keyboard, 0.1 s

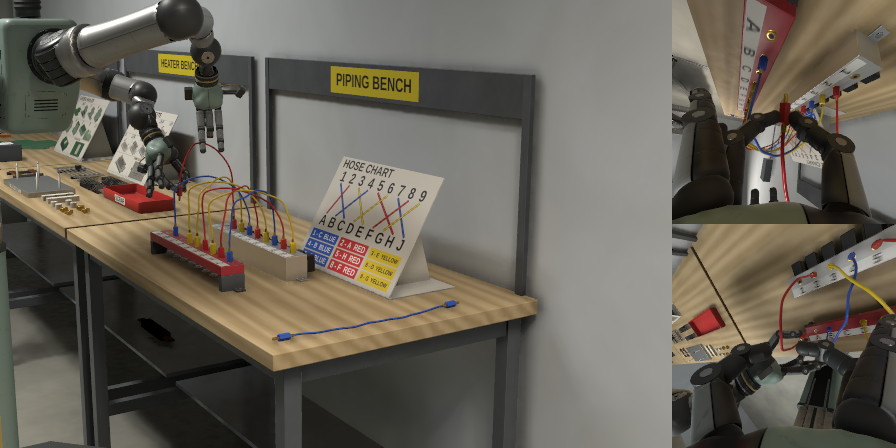R -333 276 2459, -5 90 43, 20 43 -88, 24, tips 0 -22 129, 23 101 131, 0 20 131, -23 101 131. L -420 428 2472, 47 76 -44, 61 7 79, 6, tips 0 13 144, 23 -86 142, 0 -11 145, -23 -78 145. Base. Camera 608, 0 21 98, 100 0 0

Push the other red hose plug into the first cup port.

R> a2 f5 s3 k4 q1 l1 L> a6 f8 s5 q3 l1 x6
